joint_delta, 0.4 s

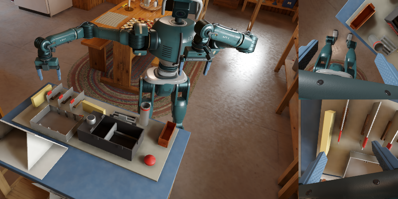R joints 98 121 -92 81 -95 94 -38, 123 -713 184, 0 0 -100, 3 100 0, 87. L joints 114 9 -78 79 112 -109 76, 417 -11 418, 0 0 -100, 0 -100 0, 110. Torso joints 478. Base. Camera 1257 -388 1000, -74 17 -65, 14 99 9

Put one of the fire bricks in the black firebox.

R550445369315514401645446 L502500501498501498499500 T498 B500500500
